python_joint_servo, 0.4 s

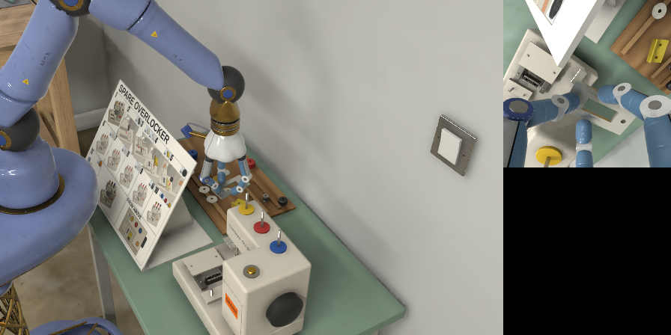R joints 49 24 11 110 -6 46 -28, 386 -278 216, 0 0 -100, 99 -12 0, 28, tips 0 -17 143, 23 8 146, -24 9 146. Torso joints 572. Base. Camera -289 -1026 1037, 57 56 -61, 72 -69 4
arm.servo_j([0.856, 0.425, 0.183, 1.917, -0.106, 0.809, -0.494])
arm.gripper.move(0.028)
arm.move_thumb(0.000, -0.017, 0.143)
arm.move_index(0.023, 0.008, 0.146)
arm.move_middle(-0.024, 0.009, 0.146)
torso.move(0.572)
base.move(0.000, 0.000, 0.000)

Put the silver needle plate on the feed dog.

arm.servo_j([1.012, 0.293, 0.160, 2.073, -0.086, 0.790, -0.746])
arm.gripper.move(0.014)
arm.move_thumb(0.000, -0.016, 0.144)
arm.move_index(0.011, 0.006, 0.143)
arm.move_middle(-0.012, 0.007, 0.143)
